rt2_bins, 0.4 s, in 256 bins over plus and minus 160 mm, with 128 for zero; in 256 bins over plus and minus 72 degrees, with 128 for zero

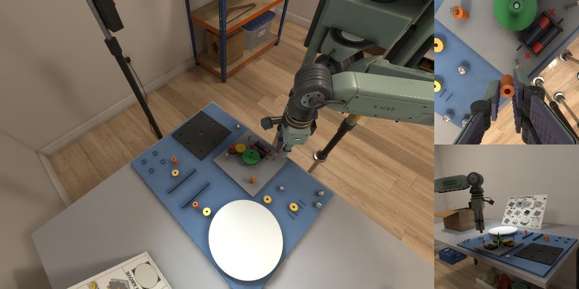R 551 48 130, 0 1 -100, -76 -65 -1, 14. Base. Camera 894 138 666, -34 -40 -85, -71 70 -4

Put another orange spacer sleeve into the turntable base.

0 124 118 117 128 128 128 238 128 128 128
